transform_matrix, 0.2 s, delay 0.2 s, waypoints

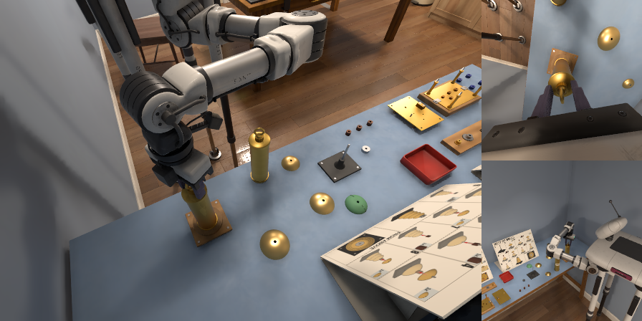R 642 -247 192, 0 0 -100, 95 30 0, 35. Base. Camera 918 -294 618, -50 32 -81, 61 79 -7
matrix: -0.298 0.955 0.001 0.642 0.955 0.298 -0.005 -0.247 -0.005 -0.001 -1.000 0.192; gripper: 0.035
base: 0.000 0.000 0.000

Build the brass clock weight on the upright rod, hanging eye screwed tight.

matrix: -0.595 0.804 0.002 0.643 0.804 0.595 -0.005 -0.247 -0.005 -0.001 -1.000 0.190
